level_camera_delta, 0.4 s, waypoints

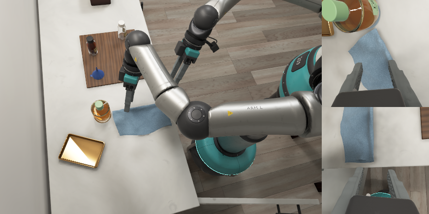R 120 663 404, -27 88 -40, -11 38 92, 39. L -32 697 318, -10 92 -38, 18 39 90, 42. Camera 765, 10 91 40, 99 -11 0

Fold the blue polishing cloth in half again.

R509478517508505496507 L513499494506523493509
